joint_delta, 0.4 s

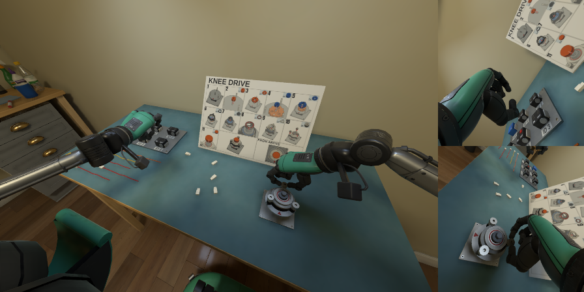R joints 66 47 -65 116 83 -65 -17, 421 -39 65, -1 -1 -100, 21 98 -1, 5, tips 12 32 106, 21 60 108, 7 45 63, -10 43 56, -22 42 51. L joints 115 119 -121 135 0 -27 51, 457 435 141, 63 34 -70, -78 24 -58, 9, tips 18 -30 107, 18 -64 108, 6 -44 74, -10 -40 66, -21 -39 59. Torso joints 245. Base. Head 22 36. Camera 135 33 453, 67 30 -68, 37 -93 -5

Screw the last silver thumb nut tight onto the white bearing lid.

R499501500501499501501506t500495501i499503500m500500501r499500500l500500500 L500500500500500500500499t501500500i500500500m500500500r500500499l500500500 B500500500
